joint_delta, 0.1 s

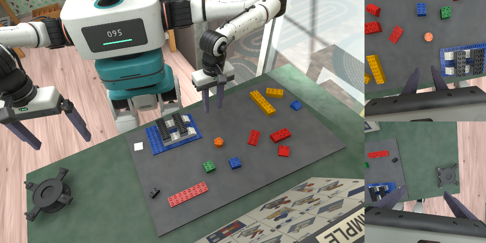R joints 121 29 -103 81 -64 96 -129, 495 -154 237, 0 0 -100, 0 -100 0, 128. L joints 110 74 -104 131 97 -90 70, 332 294 90, 1 -1 -100, 24 -97 1, 39. Torso joints 348. Base. Camera 895 176 718, -64 0 -77, 13 99 -10

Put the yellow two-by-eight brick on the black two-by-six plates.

L499618511486479455380509 B500500500
